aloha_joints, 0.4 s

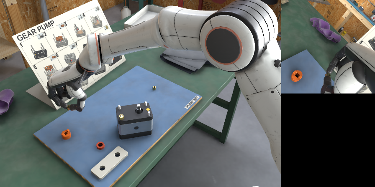R joints 7 37 84 21 31 -51, 799 -23 61, 1 0 -100, 97 23 1, 0, tips 25 51 154, 26 81 156, 9 64 90, -14 60 80, -31 59 72. Torso joints 505. Base. Camera 199 396 708, 44 -62 -64, -82 -58 0
[0.124, 0.638, 1.465, 0.363, 0.541, -0.882, 0.00, 0.025, 0.051, 0.154, 0.026, 0.081, 0.156, 0.009, 0.064, 0.090, -0.014, 0.060, 0.080, -0.031, 0.059, 0.072, 0.505, 0.000, 0.000, 0.000]

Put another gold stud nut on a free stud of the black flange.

[0.226, 0.482, 1.586, 0.456, 0.717, -1.235, 0.00, 0.025, 0.055, 0.152, 0.027, 0.076, 0.154, 0.009, 0.063, 0.090, -0.014, 0.060, 0.080, -0.030, 0.059, 0.072, 0.505, 0.000, 0.000, 0.000]
